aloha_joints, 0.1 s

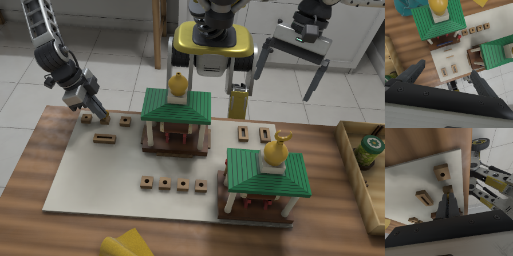R joints 69 88 -91 113 -74 61 -74, 329 -327 47, 0 42 -91, -100 0 -1, 3. L joints 109 50 -88 125 -85 82 -134, 395 129 258, 30 -17 -94, -50 -87 0, 110. Torso joints 375. Base. Camera 925 -79 701, -65 2 -76, -4 100 6
[1.901, 0.874, -1.544, 2.176, -1.485, 1.430, -2.338, 1.00, 1.200, 1.536, -1.585, 1.973, -1.295, 1.058, -1.297, 0.03, 0.375, 0.000, 0.000, 0.000]

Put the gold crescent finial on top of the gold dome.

[1.901, 0.875, -1.544, 2.176, -1.485, 1.430, -2.338, 1.00, 1.213, 1.548, -1.567, 1.990, -1.289, 1.084, -1.284, 0.00, 0.375, 0.000, 0.000, 0.000]
